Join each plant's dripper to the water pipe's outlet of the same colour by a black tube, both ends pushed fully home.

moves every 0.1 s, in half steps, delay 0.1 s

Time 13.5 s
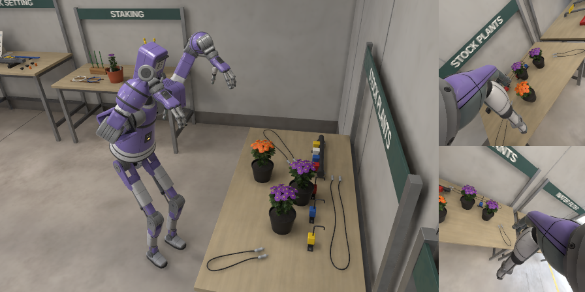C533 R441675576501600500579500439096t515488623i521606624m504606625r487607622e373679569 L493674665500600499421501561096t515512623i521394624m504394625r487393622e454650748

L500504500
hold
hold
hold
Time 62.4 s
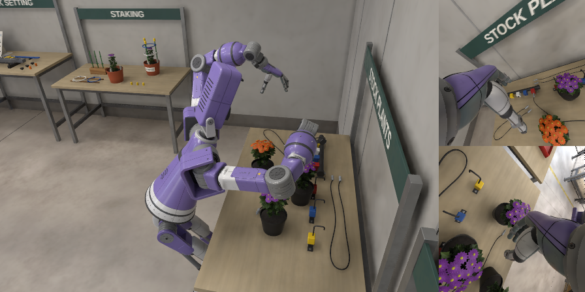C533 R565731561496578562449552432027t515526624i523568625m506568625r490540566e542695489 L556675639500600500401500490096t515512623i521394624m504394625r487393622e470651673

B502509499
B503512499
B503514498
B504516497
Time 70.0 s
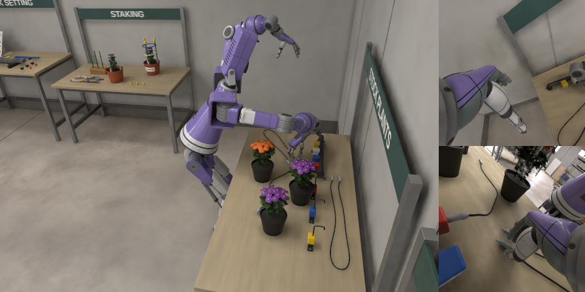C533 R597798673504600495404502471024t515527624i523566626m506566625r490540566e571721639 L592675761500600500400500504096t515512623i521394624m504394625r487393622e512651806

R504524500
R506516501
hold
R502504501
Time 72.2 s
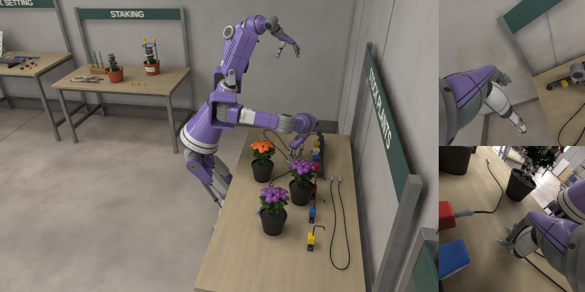C533 R599797672509600498409507460008t515535624i524558626m506560625r490540559e571720637 L592675761500600500400500504096t515512623i521394624m504394625r487393622e512651806

R505484487508468491500
R505490487508466491500
R503492486508468491500t503518494r500501498
R506494485509468492500
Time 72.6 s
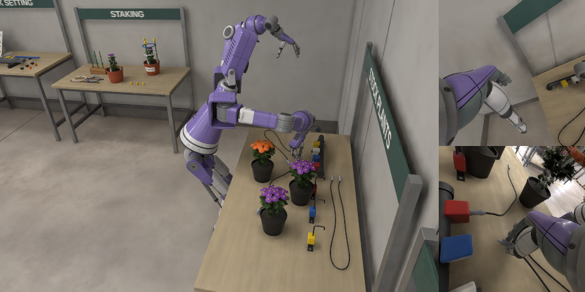C533 R600794670515599507422516440008t515535624i524558626m506560625r490542557e569716631 L592675761500600500400500504096t515512623i521394624m504394625r487393622e512651806

R507494483509468492500
R506496485508466493500e486482472
R505494487511466492500e486482472
R507494488511468492500
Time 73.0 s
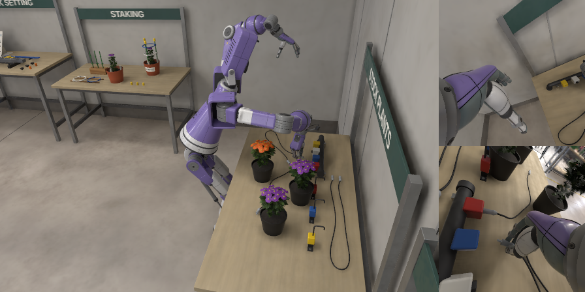C533 R601793667517597516437524426008t515535624i524558626m506560625r490542556e567714626 L592675761500600500400500504096t515512623i521394624m504394625r487393622e512651806

R506496485510468494500
R510498487512468495500
R512500486512466495500
R515502486512468495500
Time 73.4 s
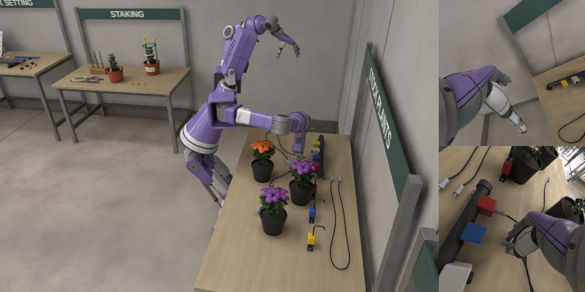C533 R602792665516594529458533416008t515535624i524558626m506560625r490542556e564712620 L592675761500600500400500504096t515512623i521394624m504394625r487393622e512651806

R517506487511470497500
R517508491508478498500
R512506495505486498500
R507504499504492497500
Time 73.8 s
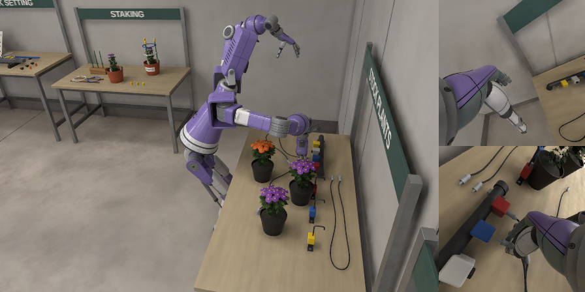C533 R606793663511592539477540412008t515535624i524558626m506560625r490542556e561713615 L592675761500600500400500504096t515512623i521394624m504394625r487393622e512651806

hold
hold
hold
R502498501501510503500
R506498501502518505500
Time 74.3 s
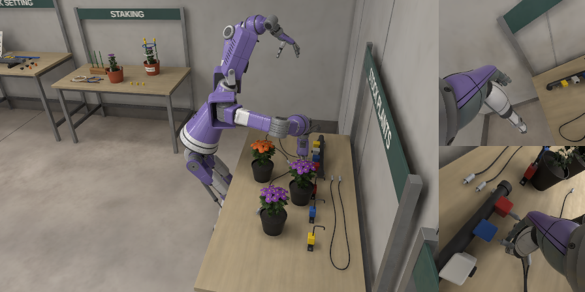C533 R606793663512591540477541412008t515535624i524558626m506560625r490542556e561713615 L592675761500600500400500504096t515512623i521394624m504394625r487393622e512651806

R509498500502522505500
R509498500500520504500
R510498499501514503500
R513498498
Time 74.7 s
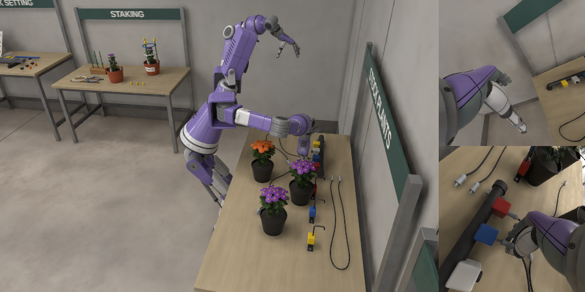C533 R608793663514591538463541416008t515535624i524558626m506560625r490542556e562714617 L592675761500600500400500504096t515512623i521394624m504394625r487393622e512651806

R513500498
R511500497
R507498499
hold
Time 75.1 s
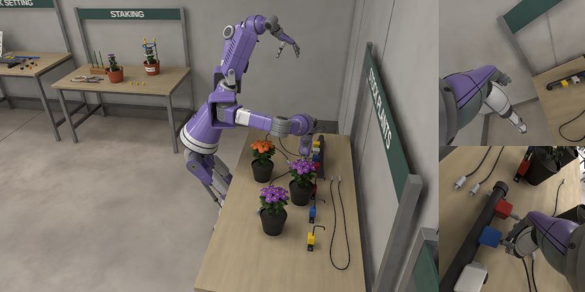C533 R610793663514591539462541417008t515535624i524558626m506560625r490542556e563714618 L592675761500600500400500504096t515512623i521394624m504394625r487393622e512651806

Rt504517494r500501500
R503500499
R504500497t504521492i497487495m500490495
R508500498t506532484i496481491m499485492r500500501
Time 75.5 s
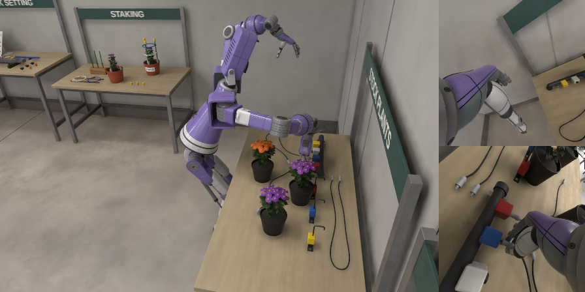C533 R610793663514591539462541417008t515535624i524558626m506560625r490543556e563714618 L592675761500600500400500504096t515512623i521394624m504394625r487393622e512651806

R511500497t506537481i496479490m499483491
R514500496t507537480i496478490m499483491
R515500494r500500499
R515500494
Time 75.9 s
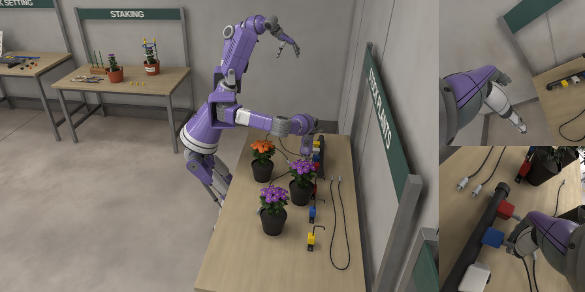C533 R612793663514591539462541417007t513536624i518558625m504559624r490543557e563714619 L592675761500600500400500504096t515512623i521394624m504394625r487393622e512651806

R516500495
hold
R515500494
hold
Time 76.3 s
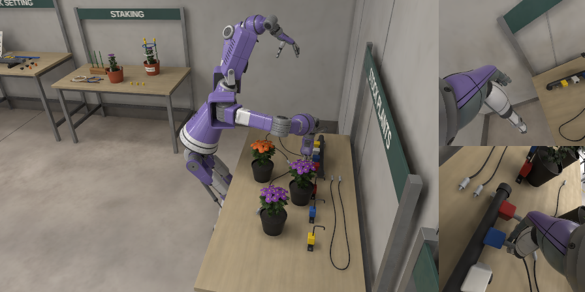C533 R612793662513591539462541417007t512537624i519558626m502559625r490543555e563714619 L592675761500600500400500504096t515512623i521394624m504394625r487393622e512651806

R515498494
hold
R511500497
hold
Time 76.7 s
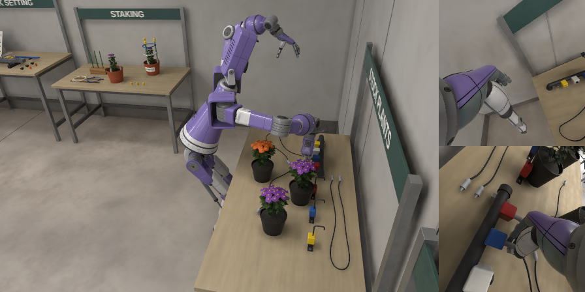C533 R613793662514591539462541417007t512537624i519558626m502559625r490543555e564714620 L592675761500600500400500504096t515512623i521394624m504394625r487393622e512651806

hold
R501500498t507528487i501481492m503485492
Rt502510497i501494498m501495498
Rt499500500i499501500m499500500
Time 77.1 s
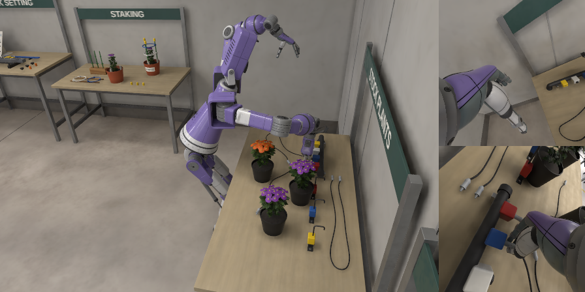C533 R613793662514591539462541417007t513537624i521558626m503559625r490543555e563714619 L592675761500600500400500504096t515512623i521394624m504394625r487393622e512651806

R504496497t499499500i497502500m498501500
R497480494t500499500i498502500m499502500
R489464491498502499500t500498500i499502500m500502500
R474462492493512501500t500493500i499505500m500506500r500499502
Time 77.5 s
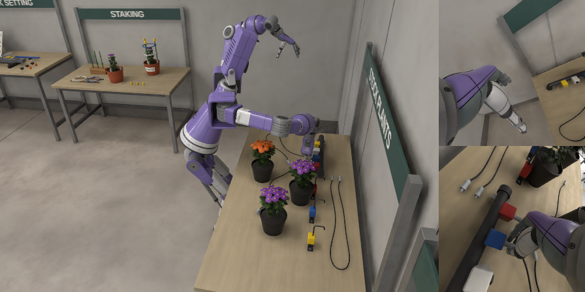C533 R613790661515591538462541417011t512535624i520561626m502562625r490543555e562712617 L593675761500600500400500504096t515512623i521394624m504394625r487393622e512651806

R463470500489524503500t501491500i502507500m502508500r500499505
R464482507486530504500t502493500i503506499m503505500r500498507
R467494514487532507500t502496500m503501500r500498506
R468500516486534508500t502499500i502501499m502499500r500499505
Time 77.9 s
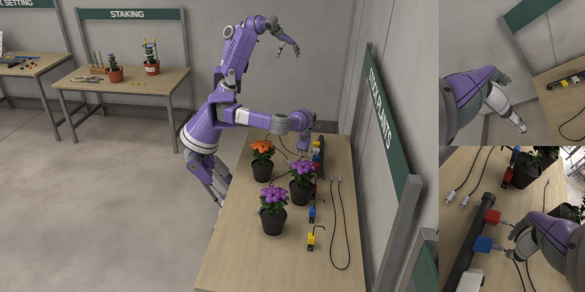C533 R606785661519594528447534422027t513526624i521567625m504569625r490541561e562710618 L592675761500600500400500504096t515512623i521394624m504394625r487393622e512651806

R467500518486534508500i502500500
R468500516486532508500m501500500r500500502
R471502516488532509500
R471500516488534509500r500500501
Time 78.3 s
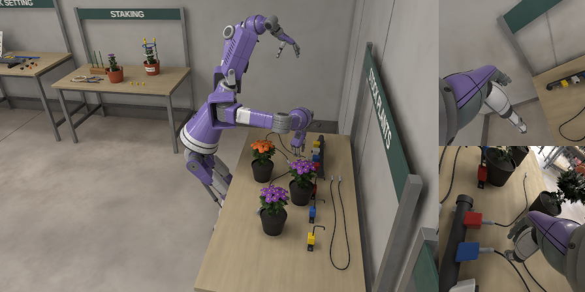C533 R599785664519597514428523435027t515526624i524568625m506568625r490540565e565711622 L592675761500600500400500504096t515512623i521394624m504394625r487393622e512651806

R472498517490532510500
R471500516491532511500
R471502516491532511500e509502517
R471500516491530511500
